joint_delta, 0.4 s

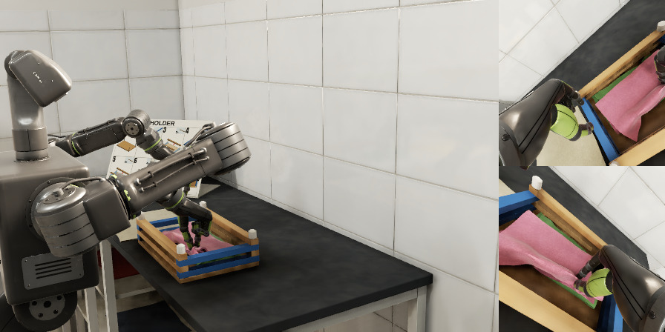R joints 107 -1 -108 108 -118 77 -66, 403 110 50, 1 5 -100, 100 7 2, 0, tips 14 37 125, 16 53 126, 6 45 63, -10 43 56, -22 42 51. L joints 76 76 -57 120 80 -79 37, 433 302 141, -8 -6 -99, -99 14 7, 24, tips 15 -20 125, 15 -74 126, 6 -43 75, -10 -40 66, -21 -39 59. Torso joints 305. Base. Camera -138 -1168 549, 47 85 -21, 87 -49 -3

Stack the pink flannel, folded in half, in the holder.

R493530499523470463492501t501512496i502488496m500500500r500500500l501499500 L468517495520520556483490t501491498i501509498m500500499r500499499l500500500
